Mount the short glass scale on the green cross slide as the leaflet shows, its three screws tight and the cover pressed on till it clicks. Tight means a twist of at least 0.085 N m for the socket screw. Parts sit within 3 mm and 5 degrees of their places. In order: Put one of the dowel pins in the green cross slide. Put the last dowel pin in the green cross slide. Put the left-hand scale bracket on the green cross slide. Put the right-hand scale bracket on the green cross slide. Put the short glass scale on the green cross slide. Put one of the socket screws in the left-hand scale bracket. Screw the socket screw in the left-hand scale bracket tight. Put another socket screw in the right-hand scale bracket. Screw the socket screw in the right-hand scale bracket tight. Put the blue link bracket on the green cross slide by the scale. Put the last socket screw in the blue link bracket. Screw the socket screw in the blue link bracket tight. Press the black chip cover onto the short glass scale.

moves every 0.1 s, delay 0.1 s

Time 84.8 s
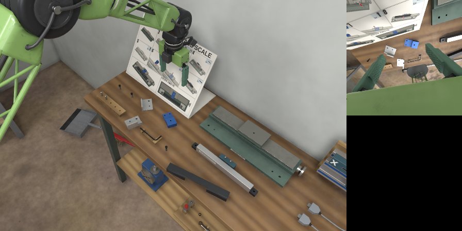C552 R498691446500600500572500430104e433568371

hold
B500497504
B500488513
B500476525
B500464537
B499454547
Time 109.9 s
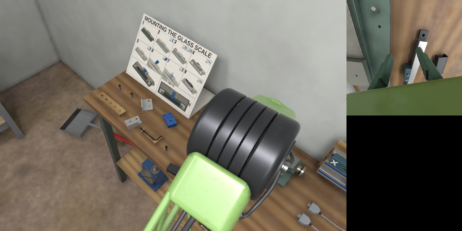C552 R567730365500600500452500412058e519582301

R475500501500533500500
R478499501500528501500
R484500500500521501500
R492500501500512500500
hold
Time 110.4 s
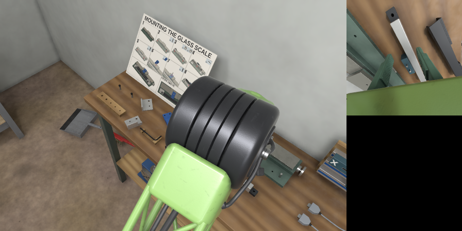C552 R556730365500600500417500445058e514579302

hold
R500500499
B499501501
B499506509
B498515524
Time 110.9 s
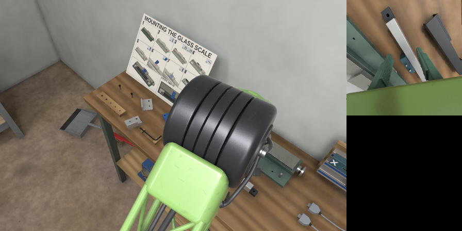C552 R555730365500600500415500448058e512579304

B497525541
B497534554
B497539562
B499541566
B501540565
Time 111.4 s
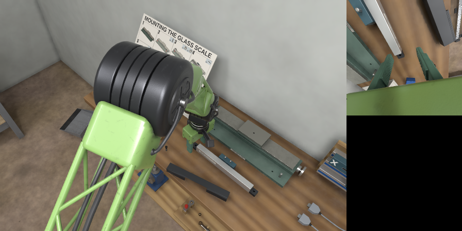C552 R513730394500600500424500435058e481579326

B502535558
B503528547
B503518533
B502509516
hold
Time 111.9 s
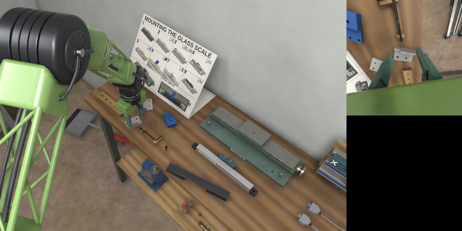C552 R456730422500600500439500421058e439579349

hold
hold
hold
R499500502500509500500
R498499503500519500500
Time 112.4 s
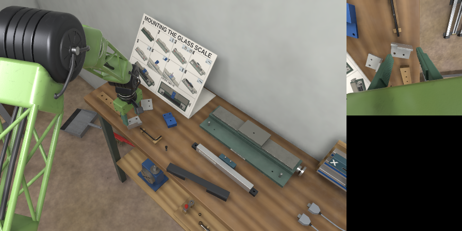C552 R455730422500600500439500421058e438579349

R497501503500526500500
R498503503500529500500
R499506502500520500500
R500508501500508500500
R500506500500502500500
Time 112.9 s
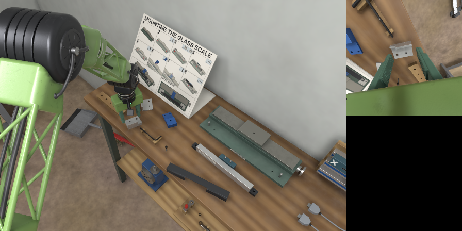C552 R454731424500600500412500452058e438580350

R501503500
hold
R500500500
hold
hold
hold
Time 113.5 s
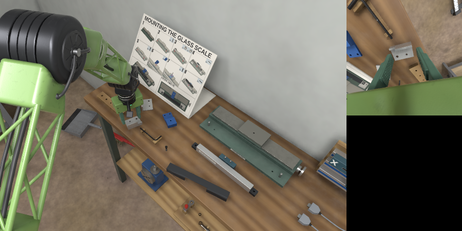C552 R454733424500600500411500454058e438582351

hold
hold
R501500500
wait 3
R500506500
R501511500
R501513500
